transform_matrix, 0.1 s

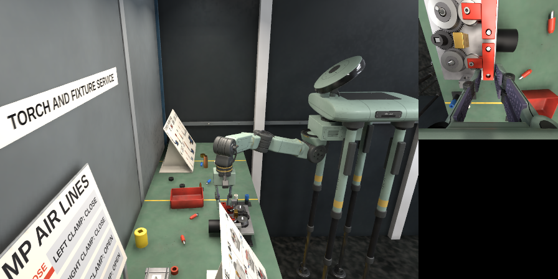R 729 438 98, 1 0 -100, 100 1 1, 28. Base. Camera 784 1392 730, 0 -94 -35, -100 0 -1
matrix: -0.011 1.000 0.010 0.729 1.000 0.011 -0.003 0.438 -0.003 0.010 -1.000 0.098; gripper: 0.028
base: 0.000 0.000 0.000

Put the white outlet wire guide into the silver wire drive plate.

matrix: -0.011 1.000 0.010 0.729 1.000 0.011 -0.003 0.438 -0.003 0.010 -1.000 0.109
